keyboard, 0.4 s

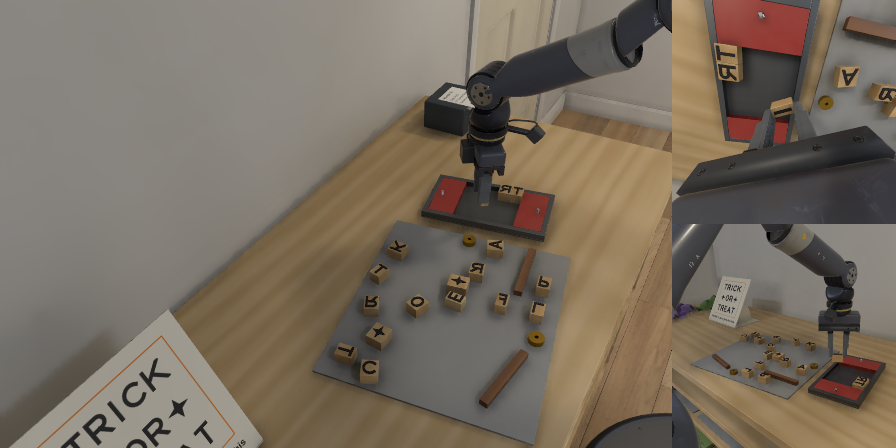R 234 679 907, 0 100 0, 1 0 -100, 29. Camera 1553, -5 63 77, 100 7 0

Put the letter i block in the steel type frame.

> d34 f7 w63 e21 x9
